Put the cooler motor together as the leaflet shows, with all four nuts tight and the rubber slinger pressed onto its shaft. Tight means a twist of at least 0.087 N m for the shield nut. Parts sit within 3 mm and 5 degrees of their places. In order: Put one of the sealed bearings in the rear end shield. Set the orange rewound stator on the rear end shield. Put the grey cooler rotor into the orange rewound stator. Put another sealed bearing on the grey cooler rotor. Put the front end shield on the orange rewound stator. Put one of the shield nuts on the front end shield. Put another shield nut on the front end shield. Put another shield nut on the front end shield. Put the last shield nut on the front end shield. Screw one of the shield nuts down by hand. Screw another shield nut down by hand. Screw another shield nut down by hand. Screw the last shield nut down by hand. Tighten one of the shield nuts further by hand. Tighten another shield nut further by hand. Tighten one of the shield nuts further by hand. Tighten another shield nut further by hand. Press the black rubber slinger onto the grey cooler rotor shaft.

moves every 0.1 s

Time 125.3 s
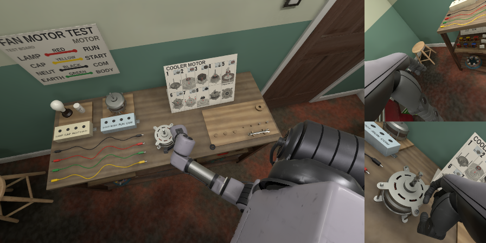C565 R494714326499600500473500596009t515529608i522563610m505543574r489540566l473538559e561652249 L422689164500600500591500458096t515512623i526395624m505394625r484394622l460398603e494608097 E443565

R541504509500509499500i500501500
R551505511500510499500
R556505513500510500500
R555505514500509500500
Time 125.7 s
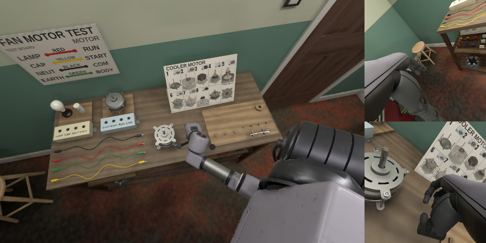C565 R514716331500600499487501599010t515528608i522564610m505544574r489540566l473538559e577650253 L423689164500600500591500458096t515512623i526395624m505394625r484394622l460398603e494608096 E443565

R554505515500509500500
R553505514500508500500
R554505513500508500500
R555505512500508499500
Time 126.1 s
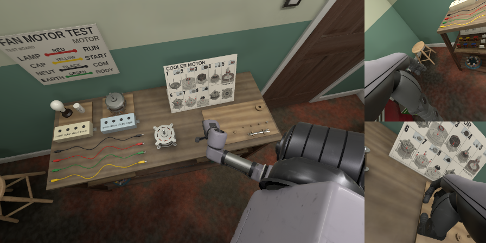C565 R537718336499600499500501600010t515528608i522564610m505544574r489540566l473538559e597644261 L423689164500600500591500458096t515512623i526395624m505394625r484394622l460398603e494608096 E443565

R555505512500508499500
R554505513500508500500
R553506513501508500500
R555506512501508499500
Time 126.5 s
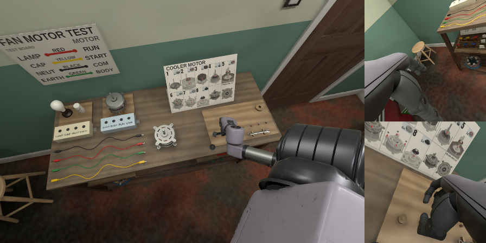C565 R561720342499600500512501599010t515528608i522564610m505544574r489540566l473538559e613633270 L423689164500600500591500458096t515512623i526395624m505394625r484394622l460398603e494608096 E443565

R554505512500508499500
R554505512500508500500
R553505513500508500500
R555505512500508500500
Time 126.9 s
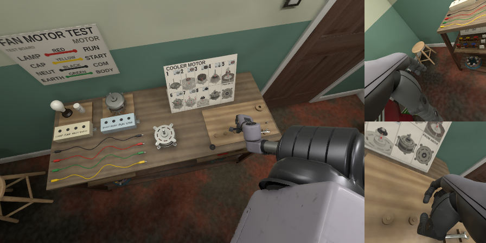C565 R584723347499600499523501597010t515528608i522564610m505544574r489540566l473538559e623622279 L423689164500600500591500458096t515512623i526395624m505394625r484394622l460398603e494608096 E443565

R554505513500509500500
R554505513500509499500
R554505513500509499500
R553504513500510500500
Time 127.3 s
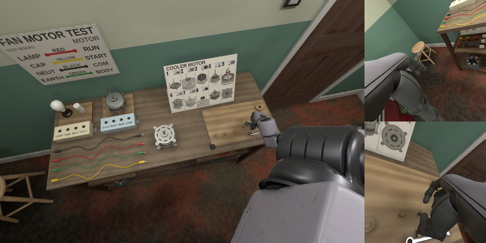C565 R607725353500600499536501593010t515528608i522564610m505544574r489540566l473538559e627614285 L423689164500600500591500458096t515512623i526395624m505394625r484394622l460398603e494608096 E443565

R543503510500510500500
R529503507501508499500
R515502504501505499500
R504500501500502500500
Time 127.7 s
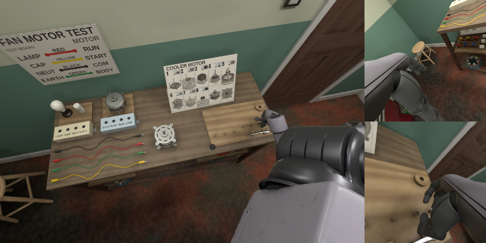C565 R621726356499600500546500589010t515528608i522564610m505544574r489540566l473538559e627613287 L423689164500600500591500458096t515512623i526395624m505394625r484394622l460398603e494608096 E443565

hold
R500500500
R500502500
R499508499
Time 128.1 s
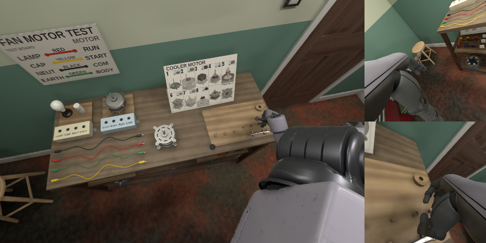C565 R621726356499600500547501588010t515528608i522564610m505544574r489540566l473538559e627613287 L423689164500600500591500458096t515512623i526395624m505394625r484394622l460398603e494608097 E443565

R498514499500499499500
R498515498
R499511499
R500508500
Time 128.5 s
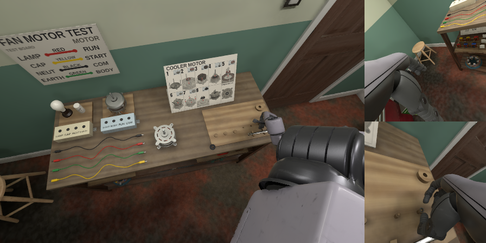C565 R620731355500600500546500589010t515528608i522564610m505544574r489540566l473538559e623620285 L423689164500600500591500458096t515512623i526395624m505394625r484394622l460398603e494608097 E443565

R500507500
R500506500
R500504500
hold
